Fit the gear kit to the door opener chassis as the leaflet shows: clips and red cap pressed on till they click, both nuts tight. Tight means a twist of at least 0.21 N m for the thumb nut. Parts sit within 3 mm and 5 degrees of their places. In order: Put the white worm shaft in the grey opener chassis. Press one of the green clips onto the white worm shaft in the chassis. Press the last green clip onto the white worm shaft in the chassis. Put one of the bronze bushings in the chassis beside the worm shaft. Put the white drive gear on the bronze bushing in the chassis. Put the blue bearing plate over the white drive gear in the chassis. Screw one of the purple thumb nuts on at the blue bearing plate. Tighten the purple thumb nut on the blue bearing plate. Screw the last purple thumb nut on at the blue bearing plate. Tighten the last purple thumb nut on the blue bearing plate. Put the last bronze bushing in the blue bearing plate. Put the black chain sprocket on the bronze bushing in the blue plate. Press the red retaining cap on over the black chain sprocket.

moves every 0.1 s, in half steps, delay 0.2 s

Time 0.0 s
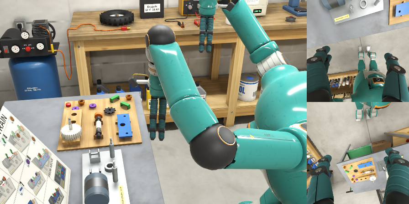C530 R543597519500600500488500401126t500425646i512574647m488574647e571575577 L505628445500600500511500599126t500575645i512426647m488426647e530604384

hold
B502499504
B506495514
B513491529
B520486543
B525483554
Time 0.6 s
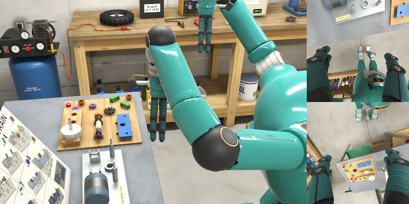C530 R539596517500600500493500400126t500425646i512574647m488574647e564575577 L504628442500600500507500600126t500575645i512426647m488426647e532604382

B529481563
B533479569
B535478574
B535478575
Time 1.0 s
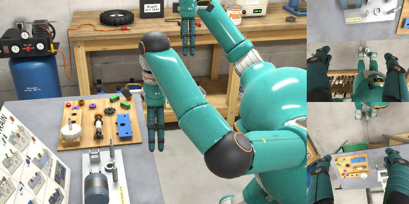C530 R524597511500600500508500400126t500425646i512574647m488574647e544575575 L501628432500600500492500600126t500575645i512426647m488426647e537604378

B533479571
B530480566
B526482558
B521486547
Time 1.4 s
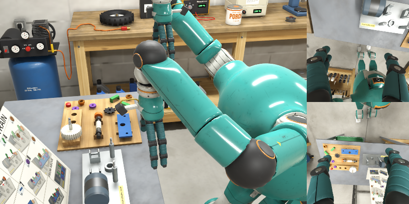C530 R504597499500600500529500404126t500425646i512574647m488574647e510575565 L499628416500600500470500595126t500575645i512426647m488426647e546604371

B516490533
B509494519
hold
hold
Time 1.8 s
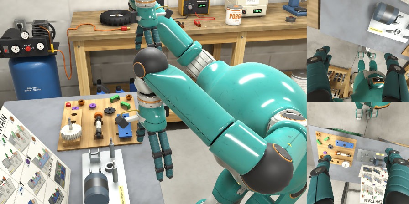C530 R494597490500600500541500409126t500425646i512574647m488574647e489575555 L499628407500600500458500591126t500575645i512426647m488426647e553604368

hold
hold
hold
hold
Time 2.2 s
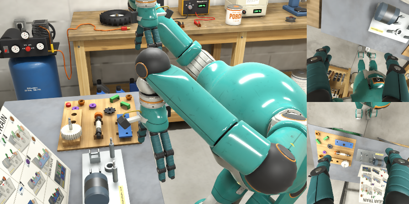C530 R495597489500600500542500409126t500425646i512574647m488574647e488575554 L500628407500600500458500591126t500575645i512426647m488426647e554604368

hold
R491514505500496500500t500502500i500498500m500498500 L521498490e523492490
R477532510500488500500t500511500i500489500m500489500 L541498481e550484481
R460552515500478500500t500512500i500488500m500488500 L564498467e582478472
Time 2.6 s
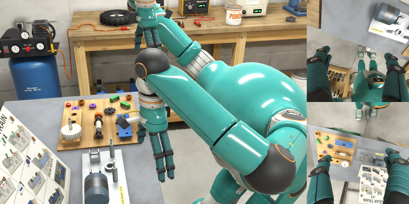C530 R494598490500600500543500410126t500426646i512573647m488573647e487576555 L501628406500600500458500591126t500575645i512426647m488426647e555603367

R450566522500470500500t500510499i500489499m500489499 L578500459e600476472
R440578525500458500500t500507499i500490499m500490499 L583500458e599490474
R434586527500450500500t500506500i500489500m500489500 L574500463e581506478
R431588530500444500500t500506500i500488500m500488500 L555500472e559508486
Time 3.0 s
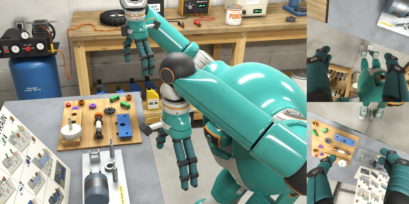C530 R483611494500600500562500422102t500439645i512558647m488558647e482585562 L517628398499600500458500591126t500575645i512426647m488426647e575599361

R429588534500440500500t500506500i500487500m500487500 L537500479
R431588533500438500500t500508500i500488500m500488500 L519500489
R432590529498438501500t500508500i500488500m500488500
R433590526500438503500t500509500i500488500m500488500e496540532
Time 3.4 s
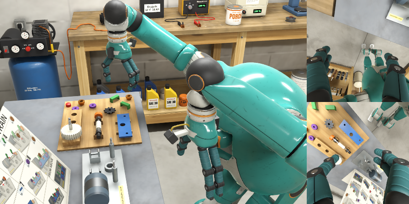C530 R470628500501600500586499450083t500446646i512545646m488545646e478595568 L525628394499600500458500591126t500575645i512426647m488426647e583601359

R436588526501442502500t500509500i500488500m500488500
R441586524500448500500t500509500i500488500m500488500
R449586520500456500500t500510500i500495500m500495500 L500500500
R459576517500466503500t500512500i500495500m500495500
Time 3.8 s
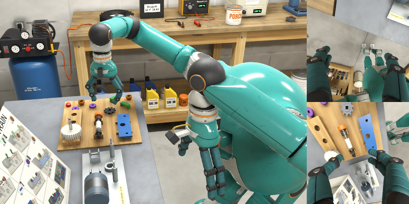C530 R456648506501600500600499491058t500456646i512531647m488531647e477604575 L526628393500600500458500591126t500575645i512426647m488426647e584601359

R471566512500476503500t500512500
R484548509498486501500t500502500i500499500m500499500
R493536504500494500500t500507498i500492498m500492498
R497518500t500504500i500499500m500499500
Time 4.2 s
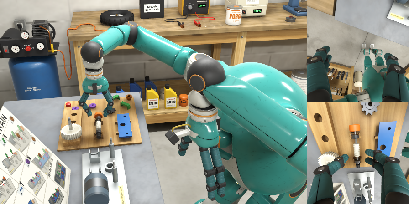C530 R448663509500600500599500514039t500470646i512525647m488525647e476611578 L526628393500600500458500591126t500575645i512426647m488426647e584601359

R500506500t500507499i500496499m500496499
Rt500515495i500490497m500490497
Rt500501501i500502501m500502501
R500502500t500497502
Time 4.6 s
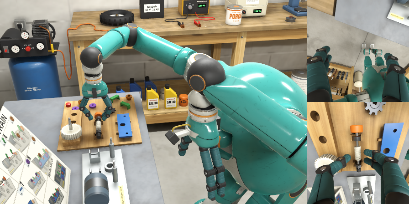C530 R448667509500600500599500516029t500475645i512521646m488521646e475613578 L526628393500600500458500591126t500575645i512426647m488426647e584601359

R500510497i500507502m500507502
R499522496e499500498
R499530498
R499530498
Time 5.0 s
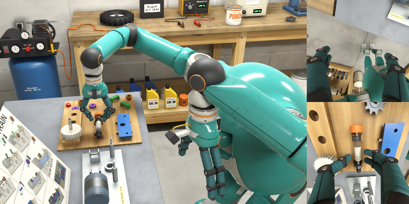C530 R448668509500600500599500516030t500476646i512523647m488523647e475613578 L526628393500600500458500591126t500575645i512426647m488426647e584601359

R500528500
R500520500
R500510500
hold
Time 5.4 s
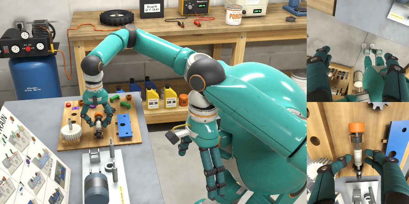C530 R447674509500600500599500516032t500475646i512524647m488524647e475614578 L525628393500600500458500591126t500575645i512426647m488426647e584601359

hold
Rt500505500i500496500m500496500
Ri500495500m500495500
Rt500506500i500495500m500495500
Rt500506500i500495500m500495500
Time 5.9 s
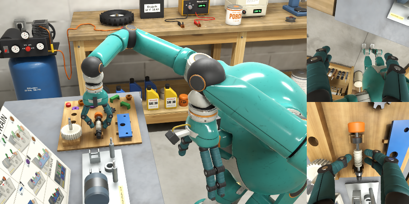C530 R447675509500600500599500516028t500478646i512522647m488522647e475615578 L526628393500600500458500591126t500575645i512426647m488426647e584601359

Rt500505500i500495500m500495500
Rt500506500i500495500m500495500
Rt500500499i500495500m500495500
Rt500504498i500497499m500498499
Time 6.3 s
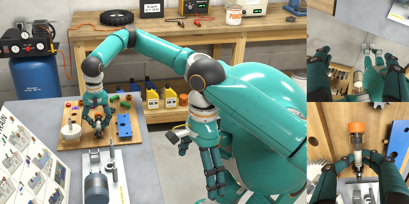C530 R447675509500600500599500516016t500484646i512516647m488516647e475615578 L526628393500600500458500591126t500575645i512426647m488426647e584601359

Rt500508497i500495498m500495498
Rt500513495i500493496m500493496
Ri500492497m500492497
Ri500491497m500491497
